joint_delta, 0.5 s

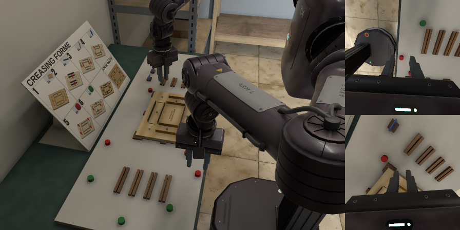R joints 97 28 -115 83 -69 9 10, 537 -155 82, 0 0 -100, -71 -71 0, 15. L joints 117 72 -125 134 -78 -1 59, 334 278 137, 0 0 -100, 100 0 0, 32. Torso joints 782. Base. Camera 295 738 733, 16 -72 -68, -98 -22 0

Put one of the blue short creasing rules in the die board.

R474489521398477509618500 B500500500
